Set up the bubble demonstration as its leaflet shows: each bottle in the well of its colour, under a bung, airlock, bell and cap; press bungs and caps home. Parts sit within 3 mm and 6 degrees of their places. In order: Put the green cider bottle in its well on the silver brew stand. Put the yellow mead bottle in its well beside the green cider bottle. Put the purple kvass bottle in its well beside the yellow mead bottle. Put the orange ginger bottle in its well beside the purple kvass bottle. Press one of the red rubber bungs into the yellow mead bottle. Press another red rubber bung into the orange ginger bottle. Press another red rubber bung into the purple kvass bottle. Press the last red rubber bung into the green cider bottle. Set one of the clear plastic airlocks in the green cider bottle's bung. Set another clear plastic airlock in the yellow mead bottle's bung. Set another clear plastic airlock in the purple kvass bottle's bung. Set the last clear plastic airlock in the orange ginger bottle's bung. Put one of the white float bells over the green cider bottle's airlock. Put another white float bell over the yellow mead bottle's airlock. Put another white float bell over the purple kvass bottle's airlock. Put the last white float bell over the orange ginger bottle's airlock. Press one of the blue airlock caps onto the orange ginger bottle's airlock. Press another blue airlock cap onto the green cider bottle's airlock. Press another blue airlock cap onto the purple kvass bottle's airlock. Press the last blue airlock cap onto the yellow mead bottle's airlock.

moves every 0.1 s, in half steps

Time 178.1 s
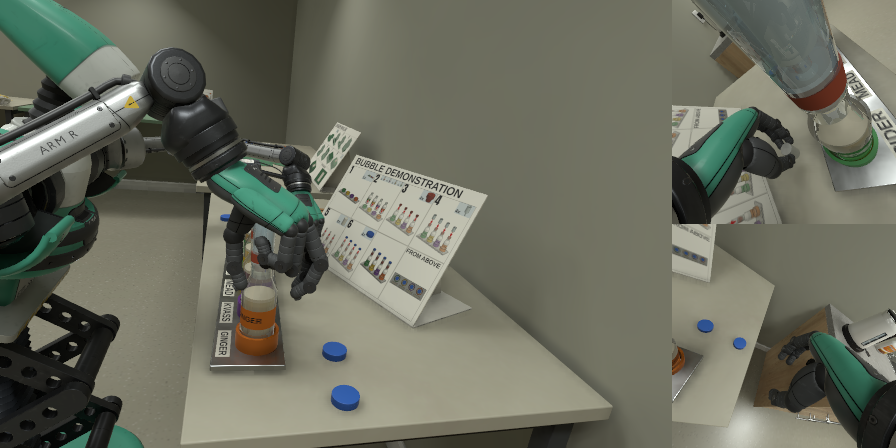C517 R488552360500600500600500503047t515515624i524578625m506578625r490540566l479539559e407547311 L488590483500600500460500591013t515468625i524440626m506439625r490459558l478459553e409545549

L520418443500488500500i499506498e531454471
L522422425500484500500
L521428410500484500500
L517430402501482498500
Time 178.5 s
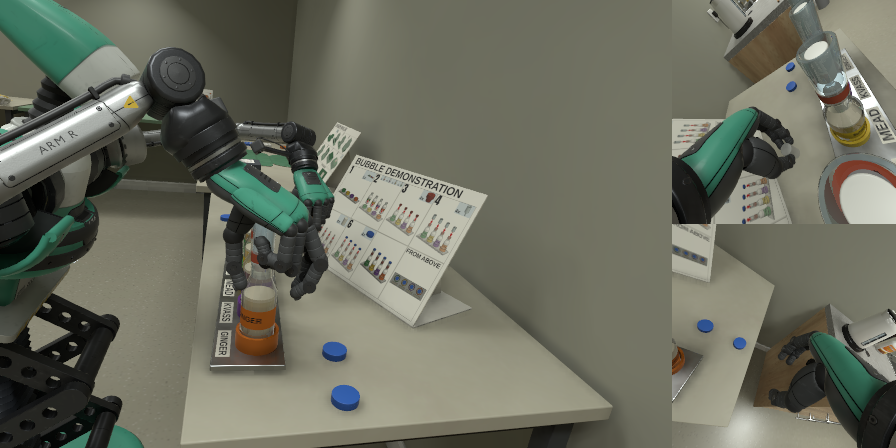C517 R488552360500600500600500503047t515515624i524578625m506578625r490540566l479539559e407547311 L492574469500600500451500587013t515468625i524440626m506439625r490459558l478459553e416536541

L512434400501482498500t502491498r500499499
L507434403500482500500e534446440
L500436403500482500500l500500499e526444437
L495436401500480500500m500503499e520446437
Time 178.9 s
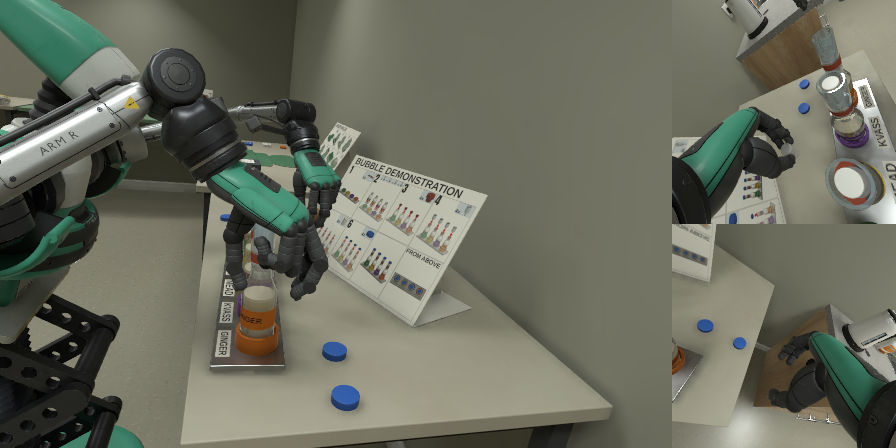C517 R488552360500600500600500503047t515515624i524578625m506578625r490540566l479539559e407548311 L493561449499600501440499580013t515468625i524440626m506439625r490458558l478459553e423526529

L488434401499482497500e517446434
L482438405501482498500t501490498i499506498r499500499e511448432
L476434407501482498500t502490497r499499499e503444431
L469442407500480500500l500499499e499450430
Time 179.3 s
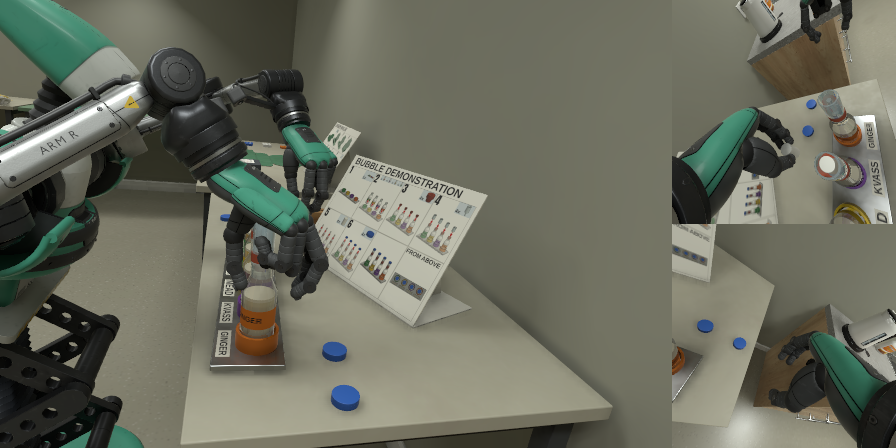C517 R488553360500600500600500503047t515515624i524578625m506578625r490540566l479539559e407548311 L490548430500600501430499571013t515468625i524440626m506439625r490457557l478459552e425515515

L463440406498480499500m500504498r500499499e493448430
L455450410498482499500e488452432
L458474426500486500500
L470502447500488500500
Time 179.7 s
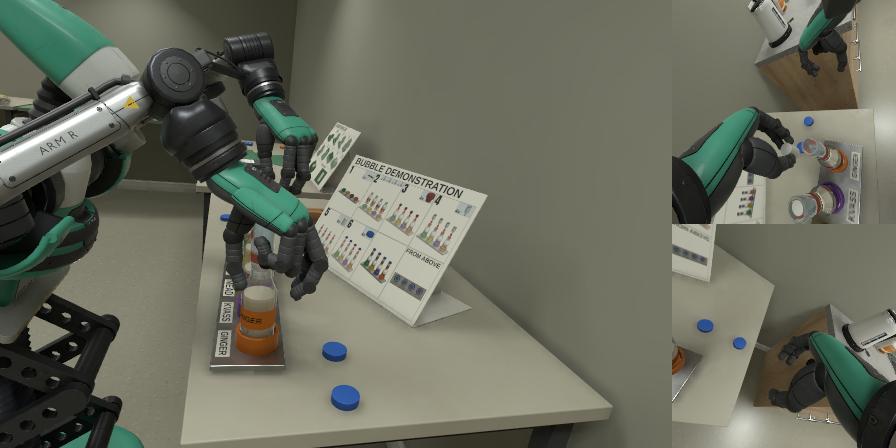C517 R488552360500600500600500503047t515515624i524578625m506578625r490540566l479539559e407547311 L481539412500600501422499562013t516468625i524440626m506440625r490457556l478458551e423506501

L485510471
L493506489
L496500499
hold
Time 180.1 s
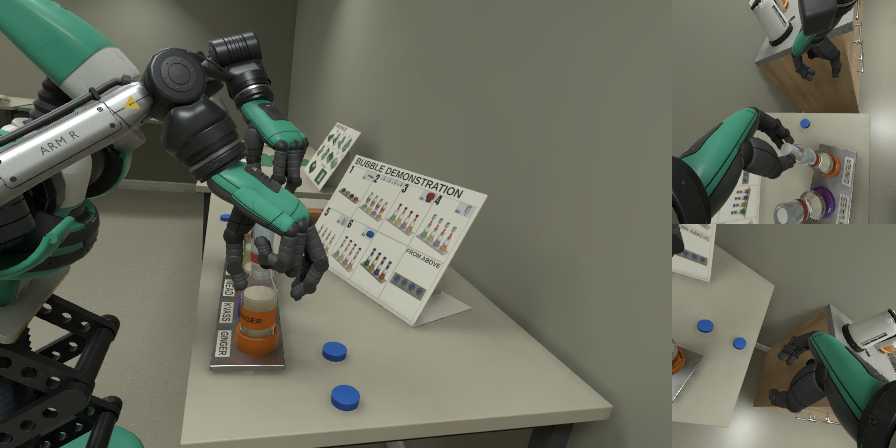C517 R488552360500600500600500503047t515515624i524578625m506578625r490540566l479539559e407547311 L479540408500600500420500560013t516468625i524440626m506440625r490457556l478458551e423505498

hold
L500500500
L500502500
L500510500495500502500
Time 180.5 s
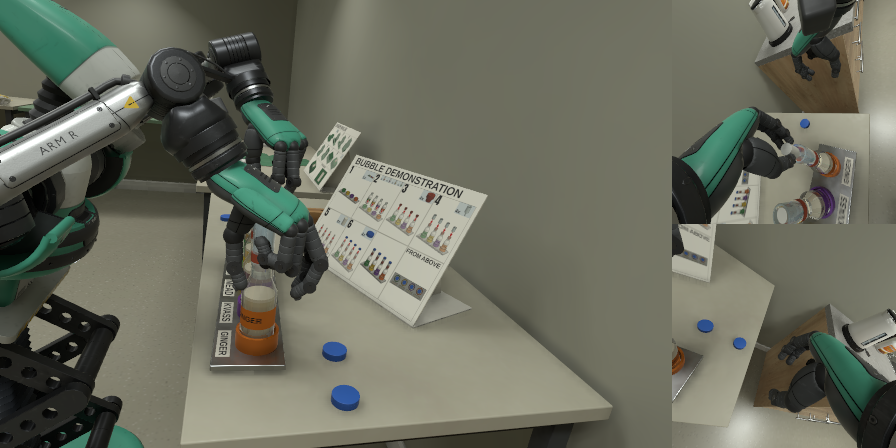C517 R488552360500600500600500503047t515515624i524578625m506578625r490540566l479539559e407547311 L479541408500600500420500560013t516468625i524440626m506440625r490457556l478458551e423505499

L501520498490500505500
L502528501492500506500
L502528501
L500520500
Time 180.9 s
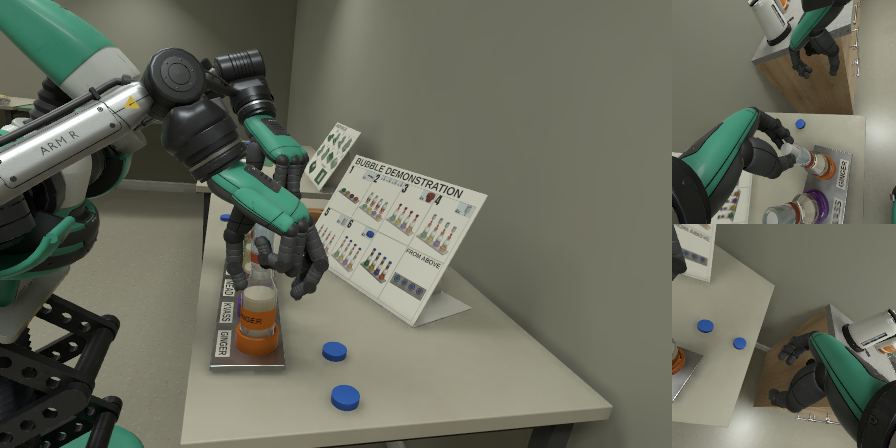C517 R488552360500600500600500503047t515515624i524578625m506578625r490540566l479539559e407548311 L479546408497600496420500560013t516468625i524440626m506440625r490457556l478458551e425508501

L498510499
Lt500490497i498507497m500503499
hold
L500500500
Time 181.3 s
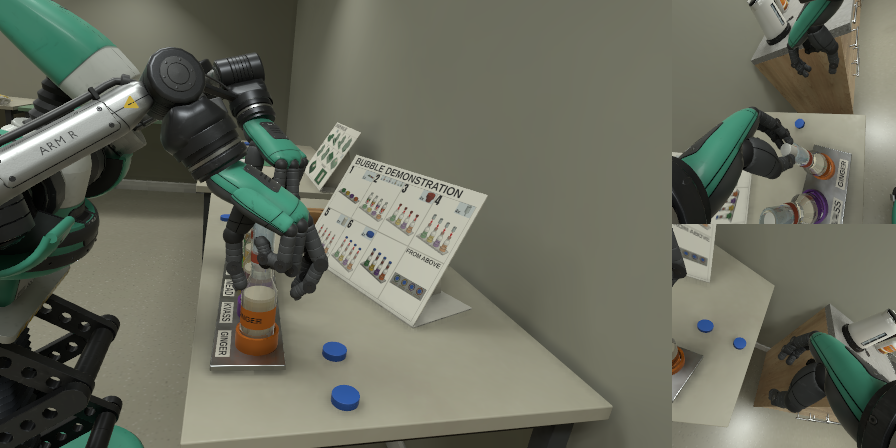C517 R488552360500600500600500503047t515515624i524578625m506578625r490540566l479539559e407547311 L479547408497600495420500560013t515468625i524440625m506440625r490457556l478458551e425508501

hold
Lt502492498i499505499m500502499
Lt501497500i500502500m500501500
L500502500t500501500i500499500m500499500
